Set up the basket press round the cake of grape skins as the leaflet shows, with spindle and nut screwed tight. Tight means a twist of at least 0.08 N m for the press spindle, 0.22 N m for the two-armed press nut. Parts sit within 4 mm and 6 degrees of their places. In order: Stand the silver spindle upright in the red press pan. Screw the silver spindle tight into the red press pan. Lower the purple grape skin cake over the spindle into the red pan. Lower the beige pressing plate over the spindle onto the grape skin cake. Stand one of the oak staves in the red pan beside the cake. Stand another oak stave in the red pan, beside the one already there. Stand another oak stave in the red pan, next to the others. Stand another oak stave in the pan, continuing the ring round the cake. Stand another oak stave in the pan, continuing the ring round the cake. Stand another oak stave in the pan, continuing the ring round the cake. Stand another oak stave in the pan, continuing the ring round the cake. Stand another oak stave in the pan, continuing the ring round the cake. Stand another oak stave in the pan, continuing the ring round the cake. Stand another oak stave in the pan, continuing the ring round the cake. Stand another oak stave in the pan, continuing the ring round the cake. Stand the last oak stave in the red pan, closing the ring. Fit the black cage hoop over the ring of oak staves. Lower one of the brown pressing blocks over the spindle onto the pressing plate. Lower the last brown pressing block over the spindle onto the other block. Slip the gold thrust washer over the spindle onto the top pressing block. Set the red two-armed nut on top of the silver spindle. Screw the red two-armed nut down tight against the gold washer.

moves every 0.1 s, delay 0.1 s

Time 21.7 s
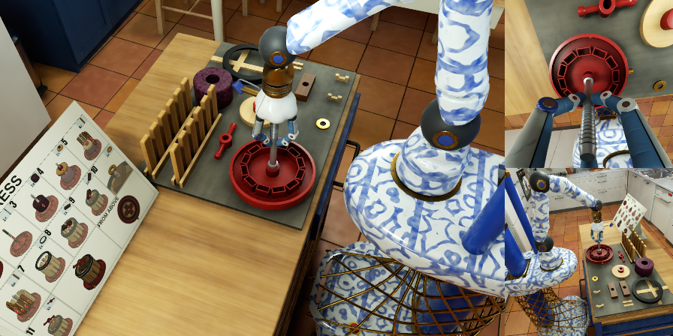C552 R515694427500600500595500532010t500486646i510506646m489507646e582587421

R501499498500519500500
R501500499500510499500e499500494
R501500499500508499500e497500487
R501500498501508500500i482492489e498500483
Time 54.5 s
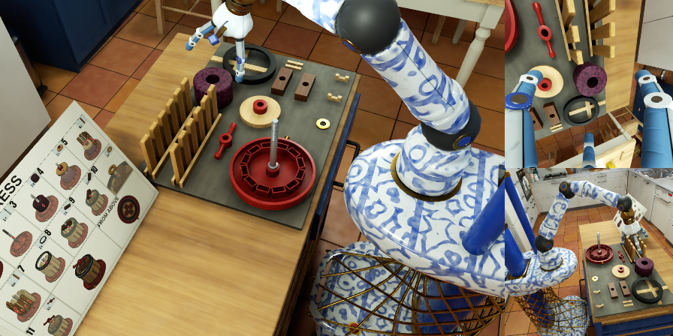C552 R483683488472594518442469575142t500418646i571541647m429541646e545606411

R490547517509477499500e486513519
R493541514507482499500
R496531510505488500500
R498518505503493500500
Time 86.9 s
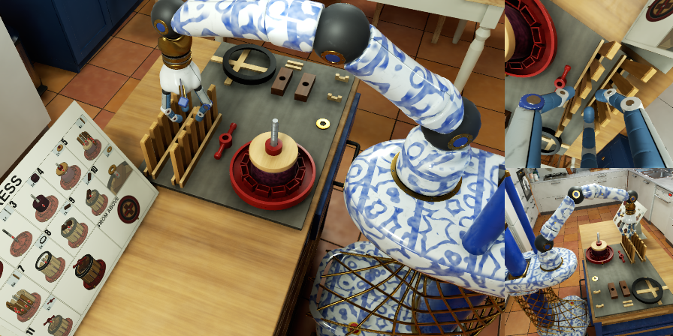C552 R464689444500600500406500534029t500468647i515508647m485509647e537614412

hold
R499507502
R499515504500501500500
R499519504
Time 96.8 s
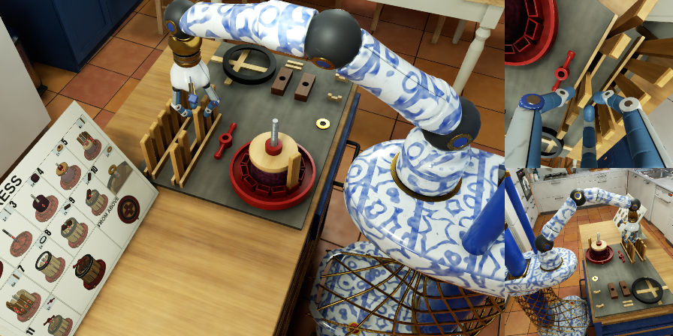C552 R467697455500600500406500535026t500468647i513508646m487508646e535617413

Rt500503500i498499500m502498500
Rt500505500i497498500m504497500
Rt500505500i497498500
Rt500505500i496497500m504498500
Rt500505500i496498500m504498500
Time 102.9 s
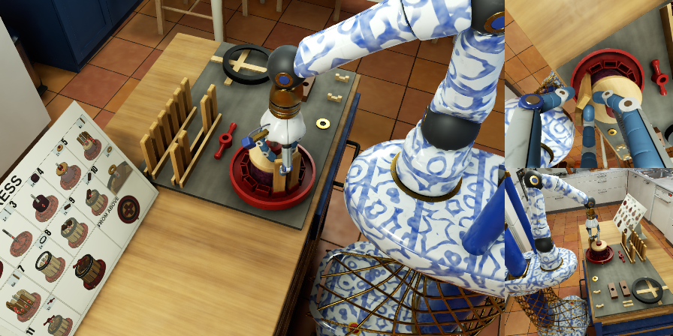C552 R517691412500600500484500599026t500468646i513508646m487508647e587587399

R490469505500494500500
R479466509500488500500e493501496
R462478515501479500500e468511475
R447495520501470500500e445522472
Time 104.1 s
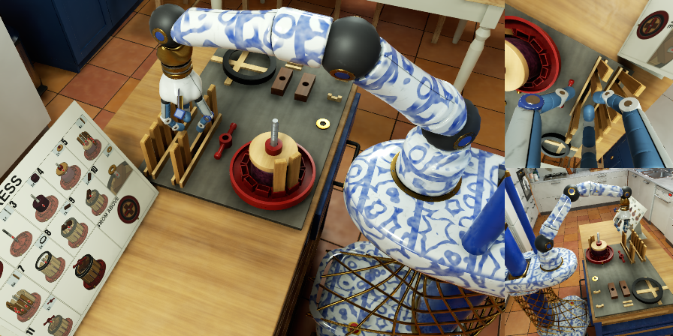C552 R462687434501600501407501537026t500468646i513508646m487508647e537616404

R489507505499496501500
R496503502
hold
hold
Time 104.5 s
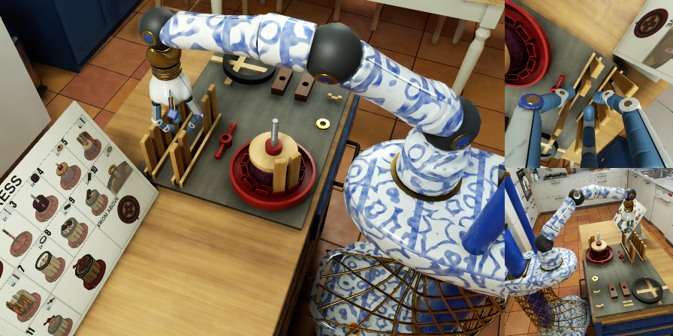C552 R459689435501600500406501534026t500468646i513508646m487508647e534618406

R500508500
R500516500501501501500
R500518500
R500515500500500500500
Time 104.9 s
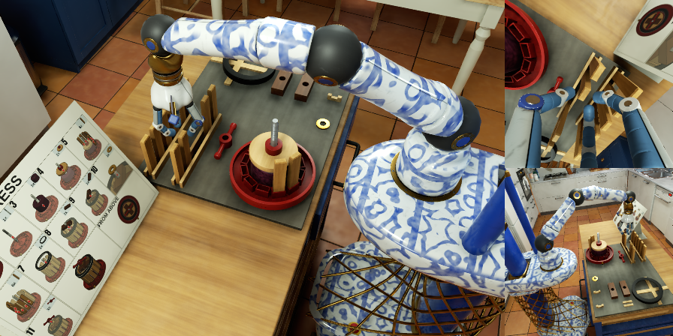C552 R459695435500600500406499535026t500468646i513508646m487508647e534619405

R500509500
hold
hold
hold
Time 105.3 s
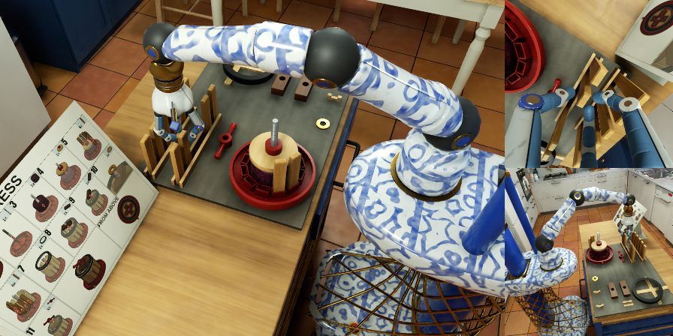C552 R459697435500600500406500534026t500468646i513508646m487508647e534620405

Rt500502500i498499500m503498500
Rt500504500i496498500m505497500
Rt500504500
Rt500504500i496497500m505497499
Rt500504501i496497500m505497500
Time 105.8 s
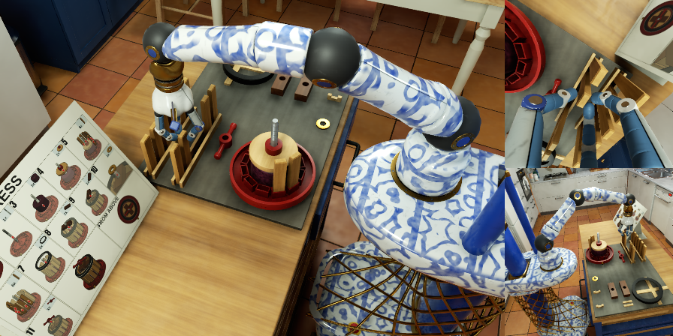C552 R459697435500600500406500534016t500472646i510506647m492505647e534620405

Rt500504500i496497500m505497500
Rt500505500i495497500
Rt500506500
hold
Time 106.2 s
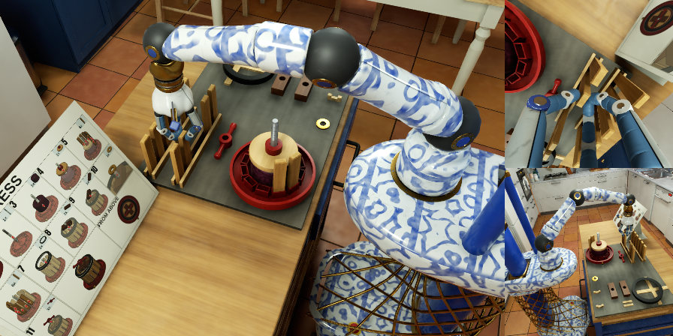C552 R459697435500600500406500534009t500477647i507503648m494503648e534620405

Rt500508496i487493491m514493491
R500495501t500517491i476487481m525486481
R500488501t500524485i468482470m532482470
R501482500t500523487i469483472
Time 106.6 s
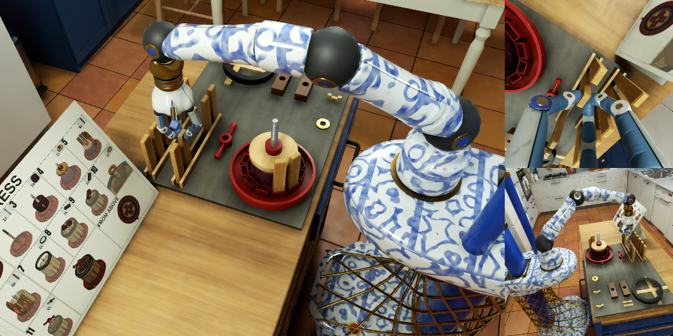C552 R459695435500600500406500535005t500480646i505502647m495502647e534619405

R504478499500501500500t500523487m532483471
R517477495500505500500
R533479489500512500500e528472481
R542485478501527499500t500523488m531483472
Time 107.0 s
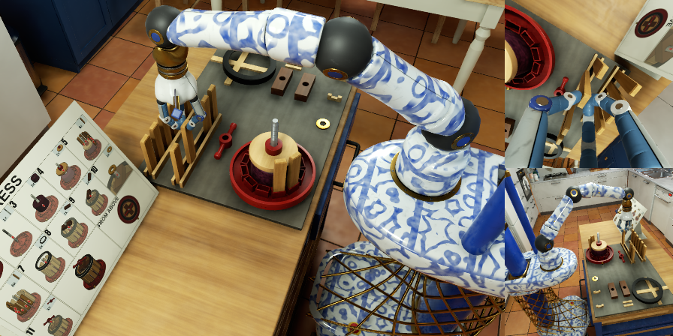C552 R467685433499600500410499543004t500480645i505502646m496502647e542611402

R544493469501543499500
R544497466501551499500
R544498466501553499500e540483469
R545498465501554499500e541487469
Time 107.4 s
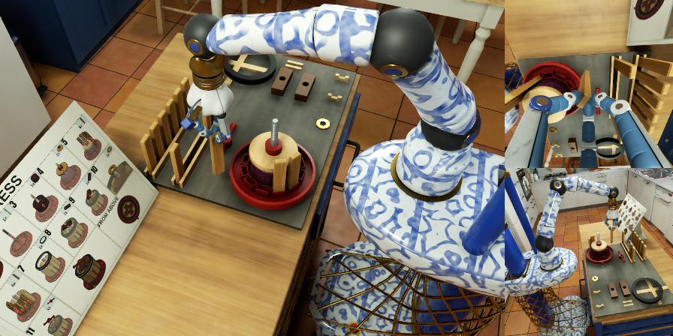C552 R486683419499600502459498591004t500480645i505502646m496502647e559601389

R545498466501553499500e542489473
R543499476501548499500e539491479
R539501488501539499500e533494485
R528502502500523499500e521496494
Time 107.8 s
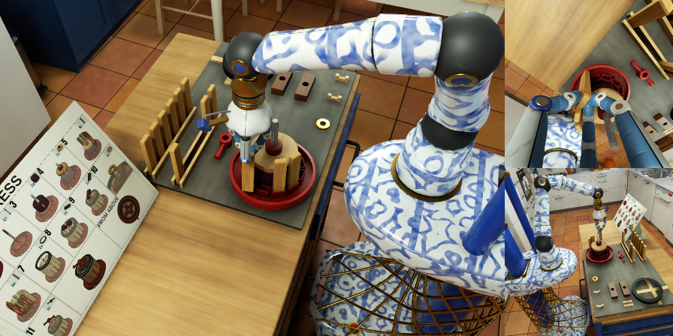C552 R504683409500600503528498596004t500480645i505502646m496502647e577596380

R517502511500508499500
R508502510
hold
hold
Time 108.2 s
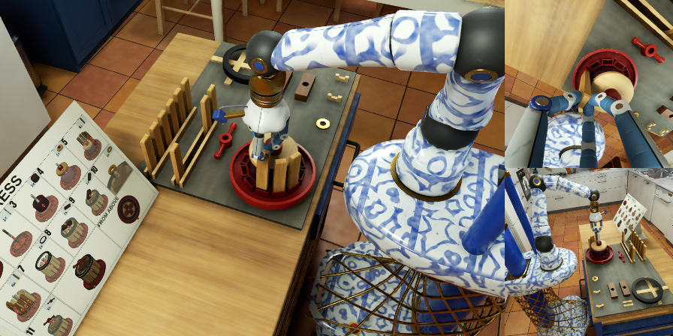C552 R509684412501600502535498594004t500480645i505502646m496502647e579595381

hold
R500503502
R500507503501499499500
R500509502
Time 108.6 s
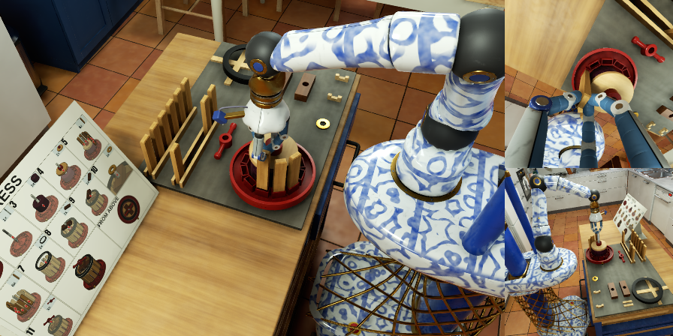C552 R509686413502600503534497594004t500480645i505502646m496502647e578596380

R500511501
R501513500
R500514500
R500509500
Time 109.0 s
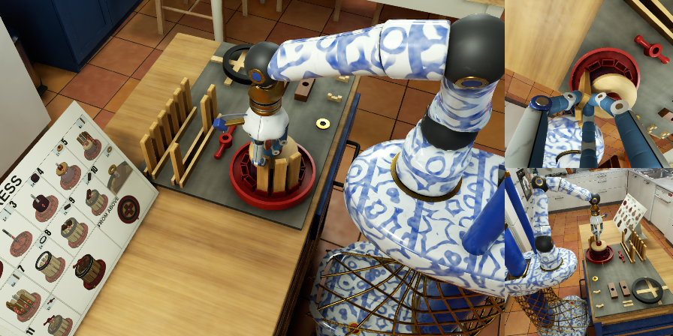C552 R509691413502600503534496594004t500480645i505502646m496502647e576597379

hold
hold
hold
Rt500505497i484492488m517491487
Rt500488499i506505500m494504500
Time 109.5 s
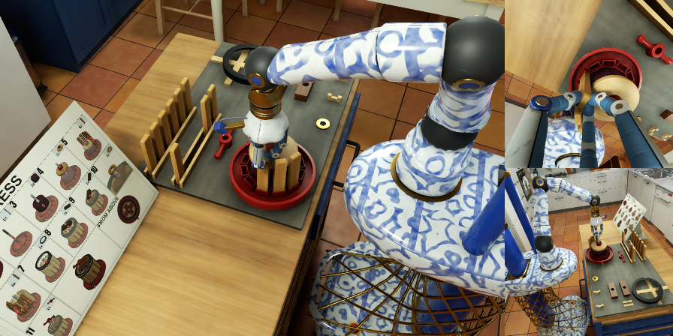C552 R509692413502600503534496594004t500480645i505502646m496502647e576597379

Rt500490498
Rt500490497i507506500m494505500
Rt500493501i505503501m494504501
Rt500498503
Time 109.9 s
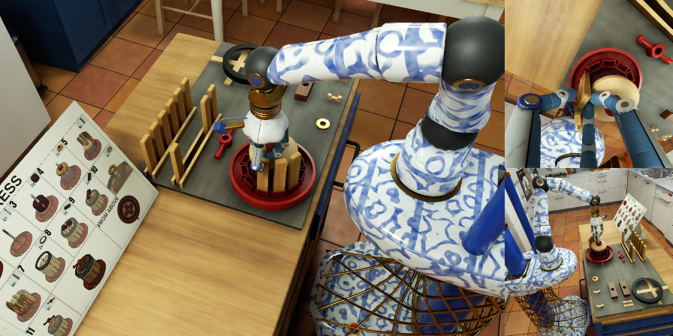C552 R509692413502600503534496594021t500468643i511507646m490505646e576597379

hold
Rm499501500
hold
Rt500501500
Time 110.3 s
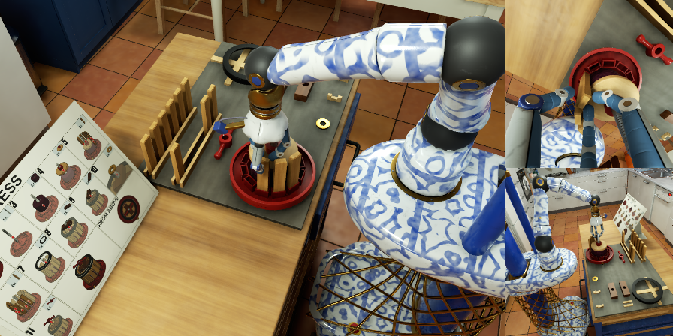C552 R509692413502600503534496594025t500468646i513507647m487507647e576597379

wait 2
R500491500
R499480502500501500500
R494469509500508501500
R487465519500518501500
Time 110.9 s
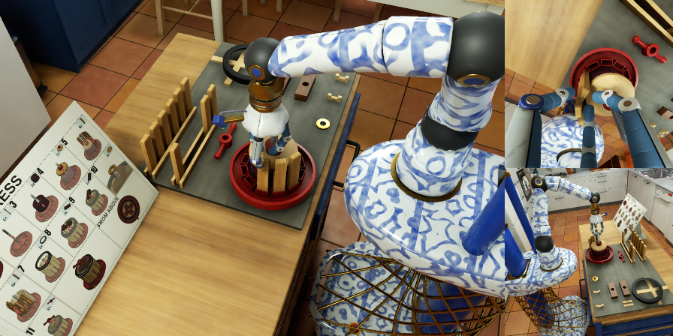C552 R508684414501600503538496592025t500468646i513507647m487508647e577596381

R477478534499533501500
R468495547499545501500
R464505554499549501500
R465507554500550501500
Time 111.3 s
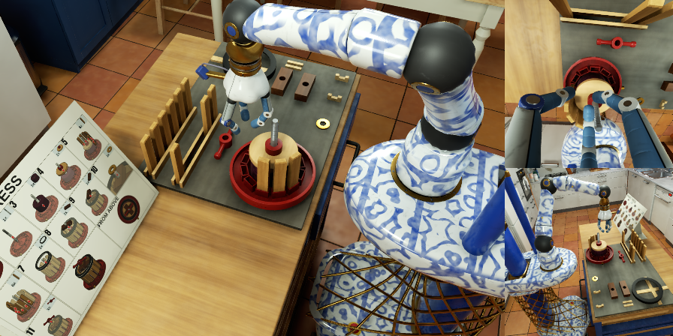C552 R495679432502600501584498555025t500468646i513507647m487508647e558604382

R466508554500549502500
R467511551500546502500
R469516547500540502500
R472520543500533502500e465532533
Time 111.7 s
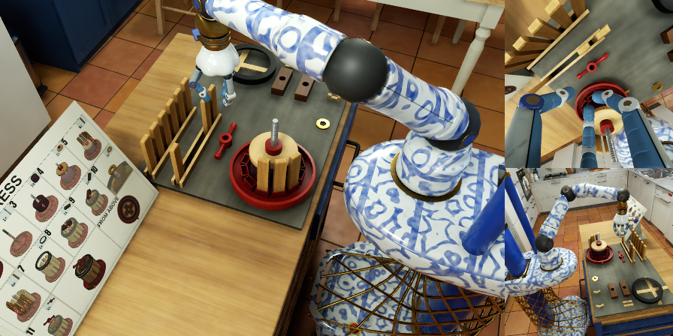C552 R481683454501600501599499489025t500468646i513507647m487508647e537619395

R479518532499523502500e476525526
R487513520500513502500
R494507509500506501500
R499503503500502501500
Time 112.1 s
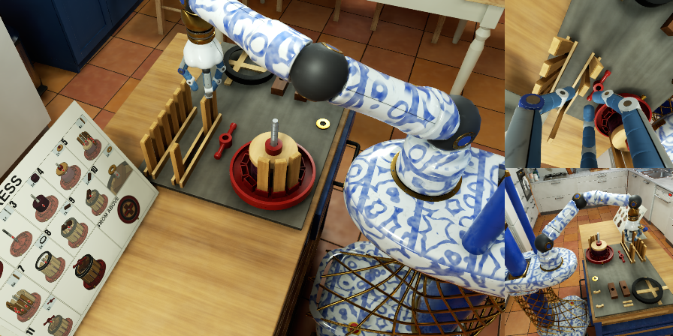C552 R474689463501600500594499466025t500468646i513507647m487508647e529626404

R500501501
hold
R500501499
R501507498500501500500
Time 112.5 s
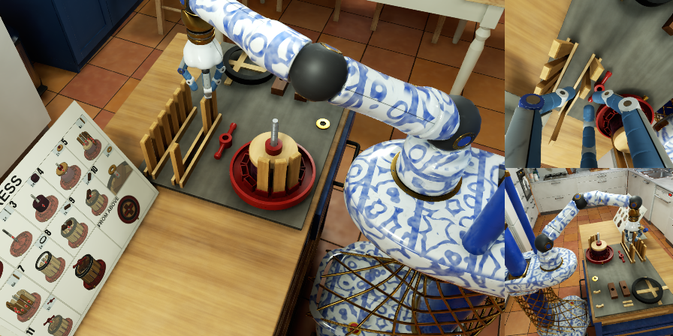C552 R474689464500600500594500466025t500468646i513507647m487508647e529626404

R501514497500502500500
R500517498
R500516499
R500510499
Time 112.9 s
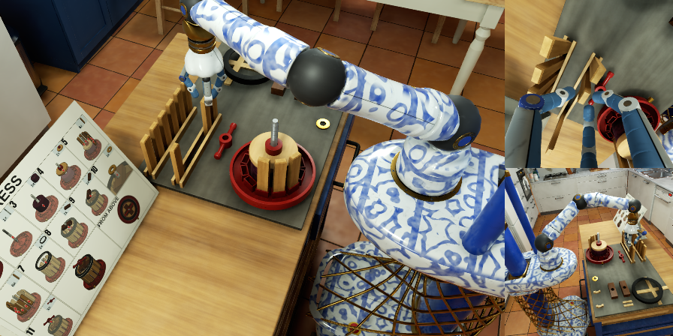C552 R474696463500600500593500464025t500468646i513507647m487508647e528628402

hold
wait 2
Rt500504500i495498500m504497500
hold
Rt500504500i495498500m505497500
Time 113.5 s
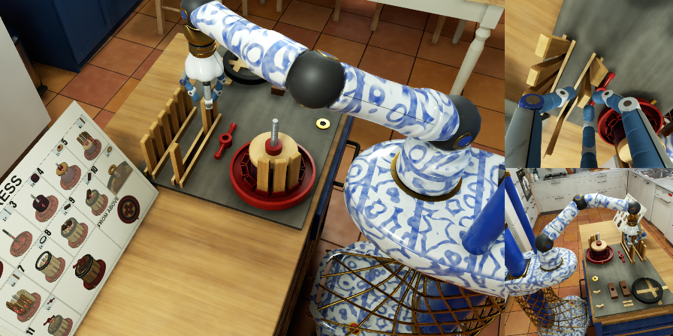C552 R474697462500600500593500464022t500470646i512506647m488507647e528629402

Rt500504501i495497500m505497500
Rt500504501i495497500m505498500
Rt500505500i495497500m505498500
Rt500506499m504498499
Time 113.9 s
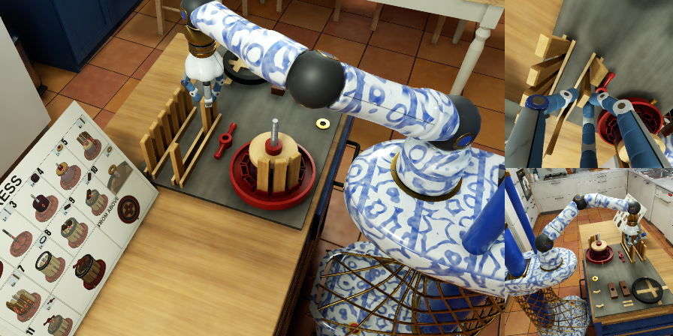C552 R474697462500600500593500464011t500475647i507504648m493504647e528629402

Rt500506500
Rt500505498i491495495m508496495
R500499501t500514493i480488485m520489486
R500494501t500522487i470483474m530483475
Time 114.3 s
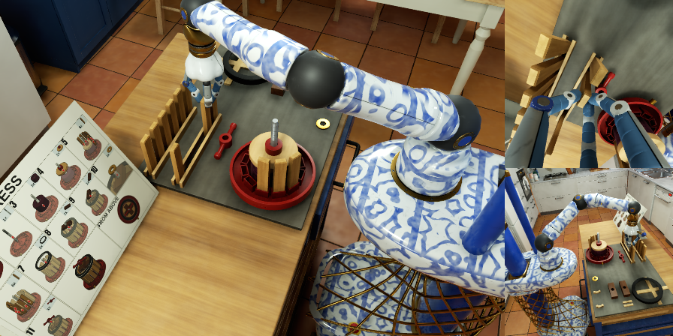C552 R474697463500600500593500464007t500479647i506503648m494503648e528629402

R500488500t500525486i468482470m532482471
R501482500
R502478498
R511478487500497500500e511488486
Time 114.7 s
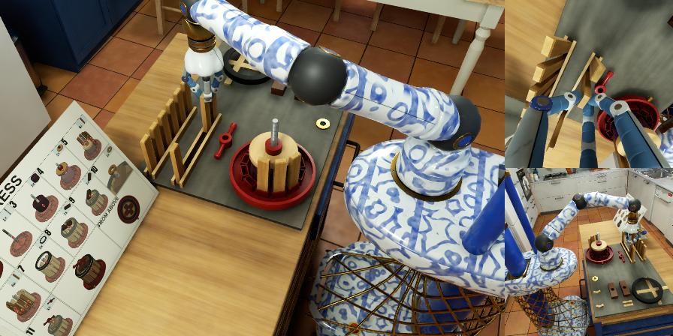C552 R475691463500600500593500464004t500480646i505502647m495502647e530626402

R520480474500493500500
R522486460501482499500
R520492451501471499500
R518496446500466498500m531483472
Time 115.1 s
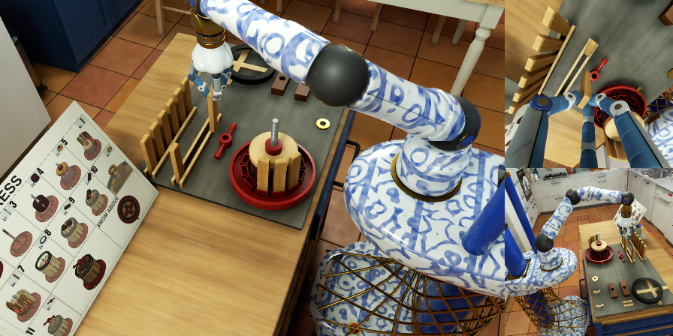C552 R482684449499600501599501483004t500480646i505502647m495502647e541616388

R517497445500464498500e534482469
R517498444500462498500e536483472
R518498446500463498500e537483477
R522499457500468498500
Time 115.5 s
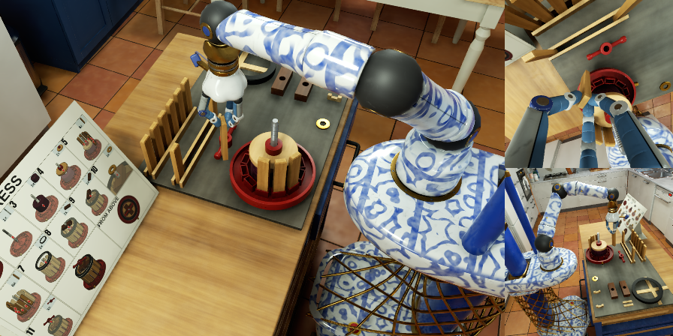C552 R490683426500600501593499537004t500480646i505502647m495502647e557608376

R526500469500474498500
R524502486500485499500
R519502501
R510501505
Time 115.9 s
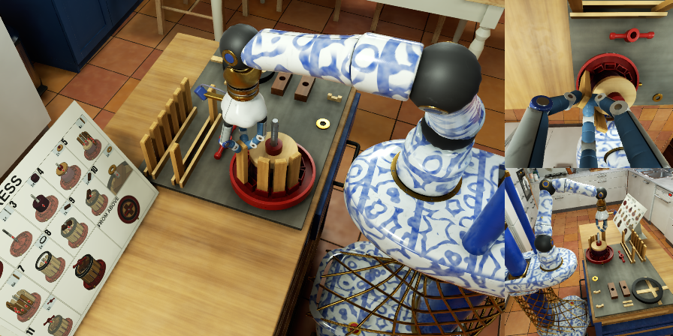C552 R500683416501600502577498564004t500480646i505502647m495502647e569602374

R503500502
R500500500500500499500
R500500500
R500501501
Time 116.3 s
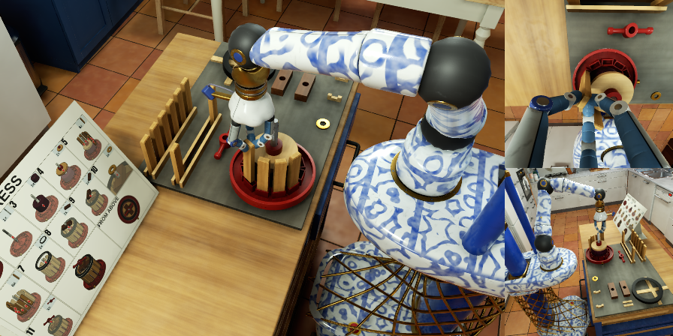C552 R502684416502600502577497564004t500480646i505502647m495502647e569602375

R501503502
R502505502
R502506501
R501507500
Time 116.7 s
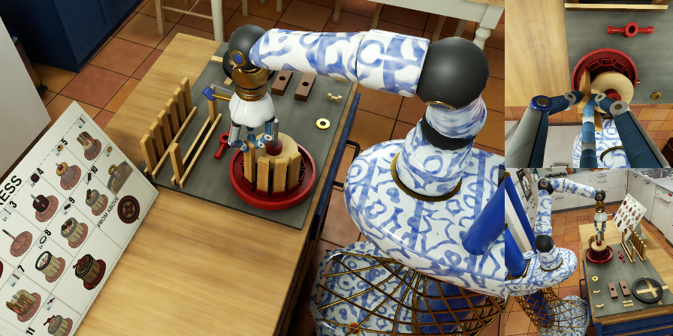C552 R502685417502600502577497564004t500480646i505502647m495502647e568602375

R500509500
R500511500
R501512501
R501511501
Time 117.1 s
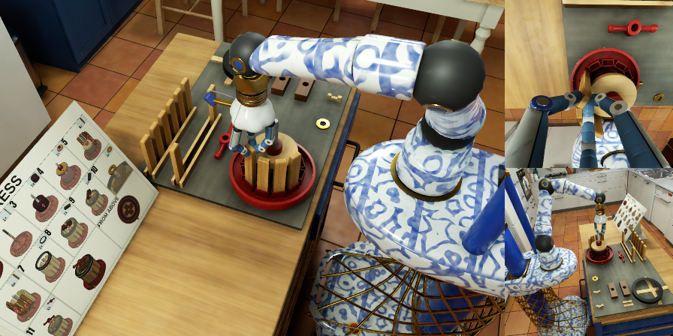C552 R503690417502600502577497564004t500480646i505502647m495502647e567604374

R500507500
hold
R500500500
hold
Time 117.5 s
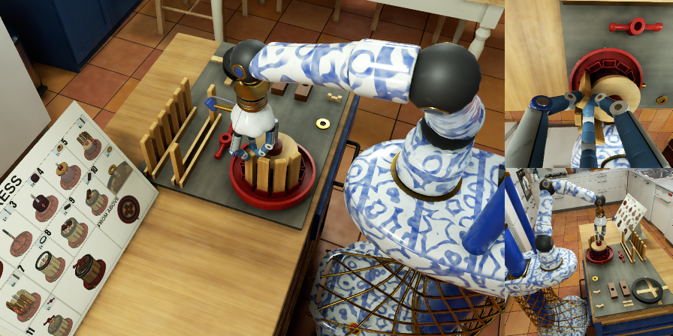C552 R503692417502600502577497564004t500480646i505502647m495502647e566604374

Rt500505496i483491487m516491487
Rt500489498i506504500m494504500
Rt500491497
Rt500490497i506505500m494506500
Rt500492501i506504501m495504501
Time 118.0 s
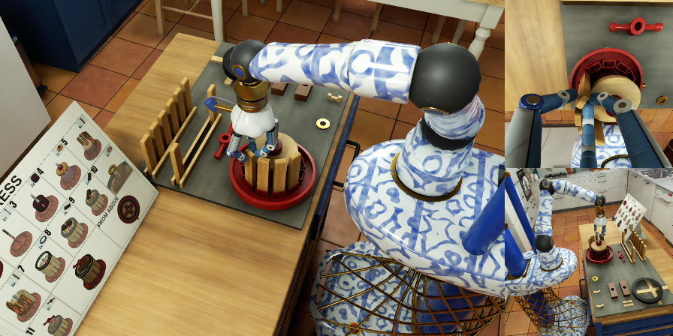C552 R503692417502600502577497564019t500470643i509505646m490505646e566604374

Rt500497503
hold
Rt500502502i501501500
hold
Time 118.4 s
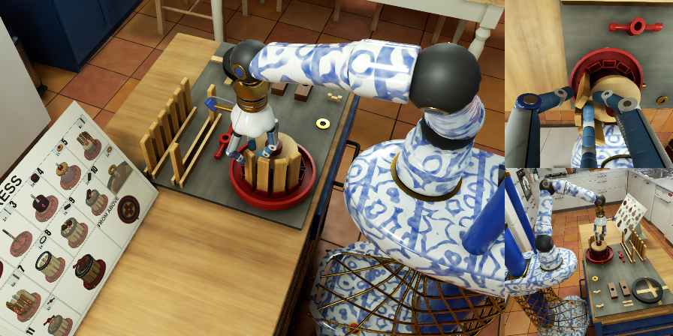C552 R503692417502600502577497564026t500467646i513507647m487507647e566604374

hold
hold
hold
hold
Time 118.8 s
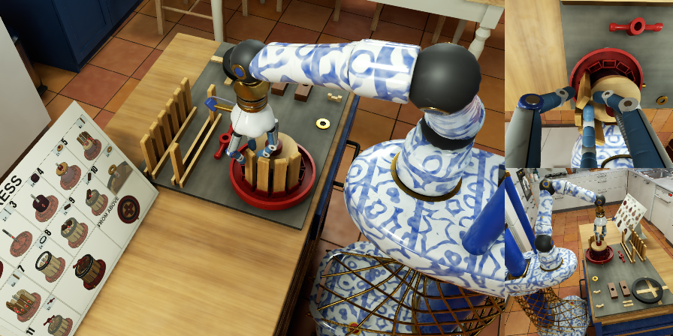C552 R503692417502600502577497564026t500468646i513508647m487507647e566604374

hold
R500491500
R499480500499498500500
R494469501499490500500
